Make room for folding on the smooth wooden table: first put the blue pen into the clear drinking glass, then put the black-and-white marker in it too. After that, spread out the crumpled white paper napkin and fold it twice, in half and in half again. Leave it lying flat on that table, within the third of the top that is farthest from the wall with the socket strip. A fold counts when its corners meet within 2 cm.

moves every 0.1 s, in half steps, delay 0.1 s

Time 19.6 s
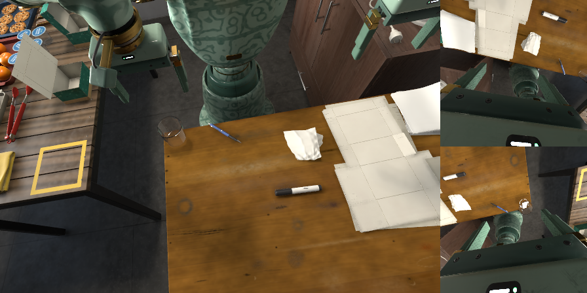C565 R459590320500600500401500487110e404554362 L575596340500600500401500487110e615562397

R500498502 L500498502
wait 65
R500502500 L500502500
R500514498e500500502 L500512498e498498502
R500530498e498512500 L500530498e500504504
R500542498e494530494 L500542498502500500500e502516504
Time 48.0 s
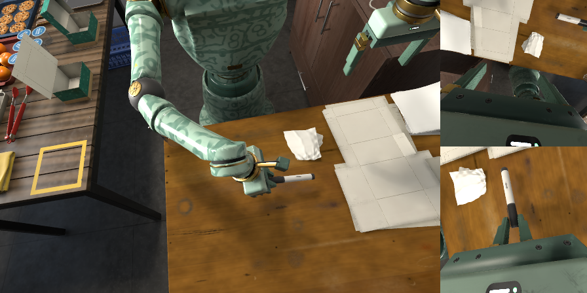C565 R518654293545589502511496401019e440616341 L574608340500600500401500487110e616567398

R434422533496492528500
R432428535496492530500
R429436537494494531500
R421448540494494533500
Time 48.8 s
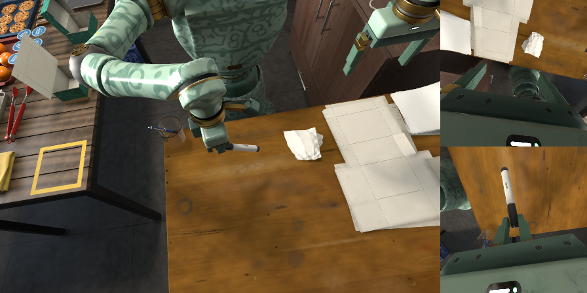C565 R484629309502600494523494403019e419590343 L574608340500600500401500487110e616567398

R403478549497494534500
R403476549497494534500
R403476549495494534500
R404474551494494533500e456440549
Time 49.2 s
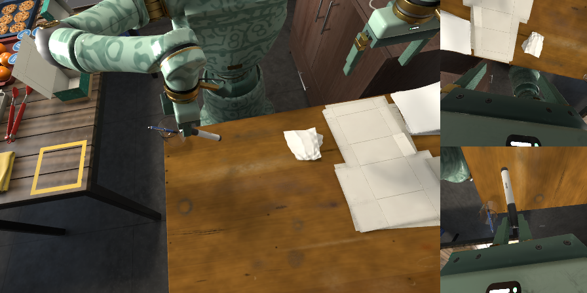C565 R463625319478597488529495404019e407579350 L574608340500600500401500487110e616567398

R405474549496494532500e460436555
R415476544496494530500e468444553
R429480537496496526500e473460544
R448486528497498518500
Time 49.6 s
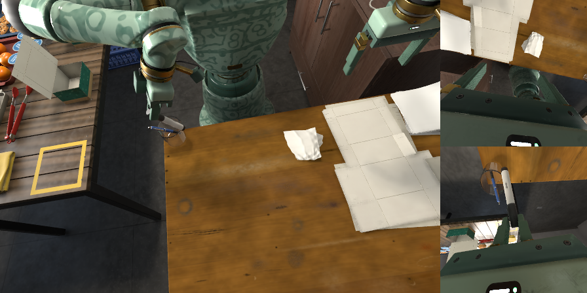C565 R443620329458589482534497406019e398567361 L574607340500600500401500487110e616567398

R467490518499500512500
R485494509500500506500
hold
hold
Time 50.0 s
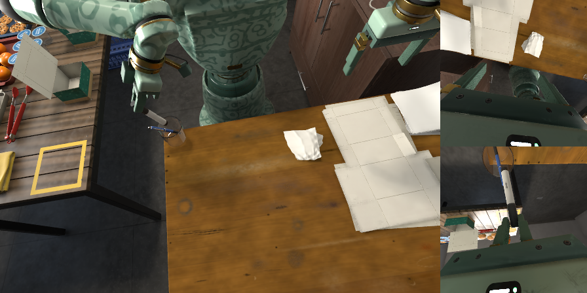C565 R435618334449584480536499407019e394564366 L574608340500600500401500487110e616567398

R500510500
R500522500
R498540498
R498556496
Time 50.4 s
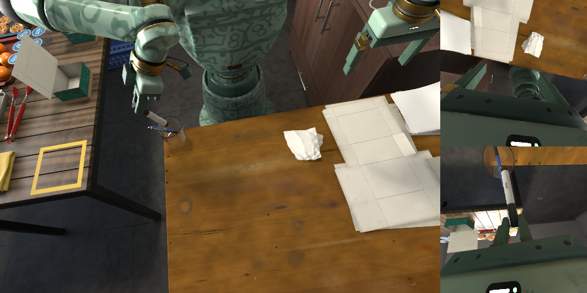C565 R435620333449584480536500407019e394565365 L574608340500600500401500487110e616567398

R500562498
R502562498
R504554502
R504544504
